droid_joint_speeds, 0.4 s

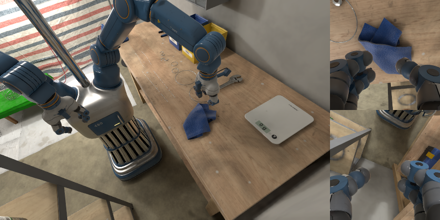R joints -33 15 -2 114 -19 62 -72, 360 -40 195, 0 0 -100, -39 92 0, 40, tips 0 -32 116, 16 31 118, -15 30 117. L joints 18 31 -9 72 164 -68 -24, 500 453 146, 0 4 -100, 100 -7 0, 30, tips 0 27 116, 15 -26 117, -15 -26 117. Torso joints 160. Camera 825 170 642, -58 18 -80, 47 87 -14

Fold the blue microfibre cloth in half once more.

[0.00, 0.01, 0.00, 0.00, 0.00, -0.01, 0.00, 0.65, 0.000, 0.000, 0.000, 0.000, 0.000, 0.000, 0.000, 0.000, 0.000, 0.15, 0.04, 0.16, -0.10, -0.01, -0.07, -0.01, 0.74, 0.000, 0.000, 0.000, 0.000, 0.000, 0.000, 0.000, 0.000, 0.000, 0.002]
